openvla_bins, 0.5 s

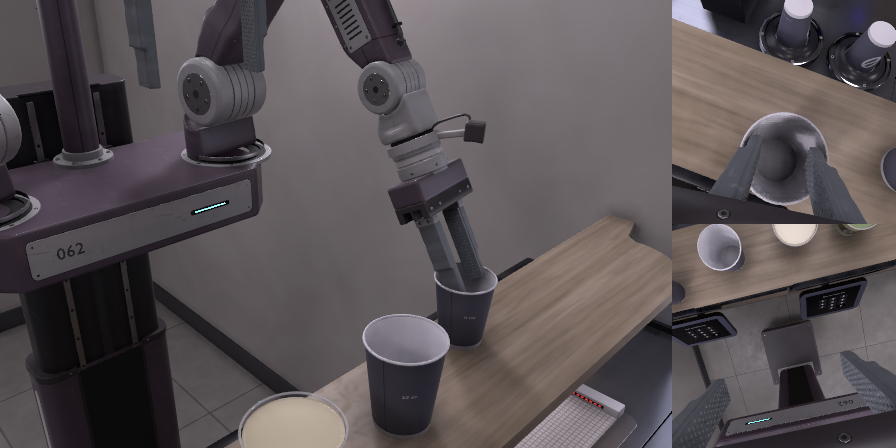R -131 -157 616, 0 91 42, -73 28 -62, 110. L 165 68 794, 37 93 10, -62 32 -71, 43. Camera 487, 0 -91 -42

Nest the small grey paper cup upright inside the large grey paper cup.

128 128 128 128 128 128 255 128 108 118 128 128 128 105
